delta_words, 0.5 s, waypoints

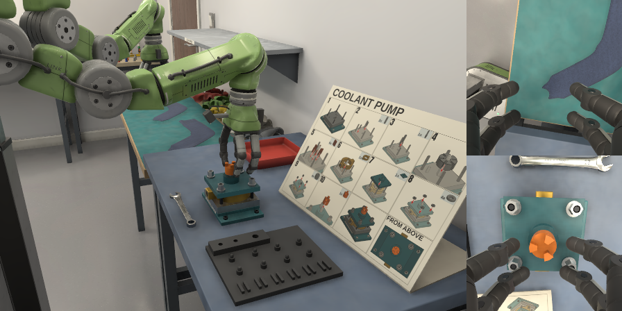R 7 377 860, -8 100 -3, -40 0 92, 50, tips 19 -34 146, 18 32 146, -18 25 146, -18 -25 147. L -280 312 1434, 0 100 0, 86 0 51, 55, tips 19 35 146, 18 -36 146, -18 -35 147, -18 35 146. Base. Camera 481, 0 38 93, 100 1 0

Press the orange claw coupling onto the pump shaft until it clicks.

R left 54 up 62 near 28 tipaway 1 cw 7 tipright 3 open 11t500496501i500507500m500512500r500488499 Lt500500500i500499500m500500500r500500500 B500500500
